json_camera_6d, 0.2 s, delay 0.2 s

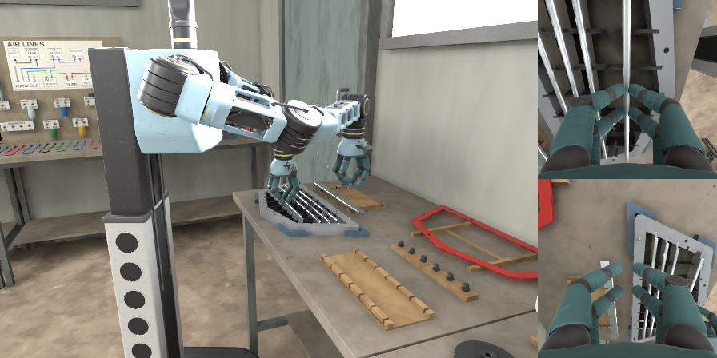R 243 9 1119, 2 96 29, -95 11 -29, 13, tips 19 -15 131, 19 14 131, -19 14 131, -19 -14 131. L 46 62 1228, -1 96 30, -95 8 -29, 1, tips 18 8 130, 19 -10 130, -19 -10 131, -19 8 130. Base. Camera 467, -2 -96 -29
{"right": {"position": [0.243, 0.009, 1.119], "rotation": [0.311, 0.272, -0.910, -0.950, 0.111, -0.292], "gripper": 0.013, "thumb": [0.019, -0.015, 0.131], "index": [0.019, 0.014, 0.131], "middle": [-0.019, 0.014, 0.131], "ring": [-0.019, -0.014, 0.131]}, "left": {"position": [0.046, 0.062, 1.228], "rotation": [0.302, 0.283, -0.910, -0.953, 0.083, -0.290], "gripper": 0.001, "thumb": [0.018, 0.008, 0.130], "index": [0.019, -0.010, 0.130], "middle": [-0.019, -0.010, 0.131], "ring": [-0.019, 0.008, 0.130]}, "base": [0.000, 0.000, 0.000]}

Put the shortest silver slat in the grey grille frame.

{"right": {"position": [0.243, 0.009, 1.119], "rotation": [0.311, 0.272, -0.910, -0.950, 0.111, -0.292], "gripper": 0.012, "thumb": [0.019, -0.014, 0.131], "index": [0.019, 0.014, 0.131], "middle": [-0.019, 0.014, 0.131], "ring": [-0.019, -0.014, 0.131]}, "left": {"position": [0.045, 0.077, 1.233], "rotation": [0.302, 0.284, -0.910, -0.953, 0.083, -0.290], "gripper": 0.000, "thumb": [0.018, -0.011, 0.120], "index": [0.019, 0.020, 0.111], "middle": [-0.019, 0.022, 0.110], "ring": [-0.019, -0.022, 0.111]}, "base": [0.000, 0.000, 0.000]}
